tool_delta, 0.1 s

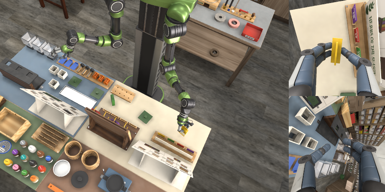R -551 1545 1173, -81 50 -32, -47 -86 -18, 32, tips 0 -25 145, 12 23 146, -12 24 147. L 421 1684 678, 26 94 -23, -69 1 -73, 17, tips 0 16 145, 12 -18 146, -12 -18 146. Base. Camera 2602, 7 87 49, 100 -8 0

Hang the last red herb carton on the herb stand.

R500500500500500500501t500500500i500500500m500500500 L497500508491500522485t500490497i500508497m500508498 B500500500
